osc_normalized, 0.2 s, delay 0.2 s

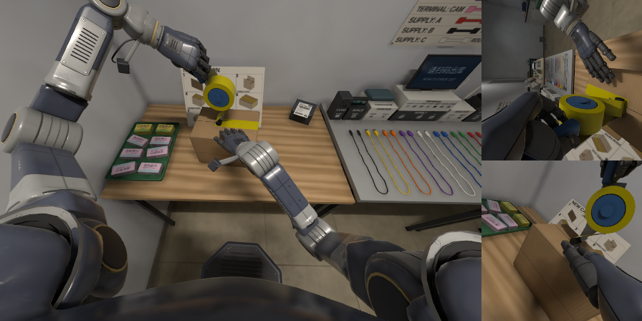R 446 63 953, 16 17 -97, 90 37 21, 26, tips 56 104 74, 27 140 100, 4 150 107, -17 142 101, -40 123 86. L 611 160 1167, 61 -25 -75, 44 90 5, 14, tips 26 -29 124, 23 -63 126, 4 -51 123, -11 -40 114, -20 -40 100. Base. Head 3 56. Camera 104 4 1435, 56 3 -83, 6 -100 0

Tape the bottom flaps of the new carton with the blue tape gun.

[0.052, 0.404, 0.087, 0.004, 0.235, 0.035, 0.43, 0.000, 0.000, 0.000, 0.000, 0.006, -0.006, 0.000, 0.000, 0.000, -0.002, 0.007, -0.009, 0.000, 0.000, 0.000, -0.001, 0.003, 0.000, 0.000, 0.000, 0.000, 0.99, 0.000, 0.000, 0.000, 0.000, 0.000, 0.000, 0.000, 0.000, 0.000, 0.000, 0.000, 0.000, 0.000, 0.000, 0.000, 0.000, 0.000, 0.000, 0.000, 0.000]
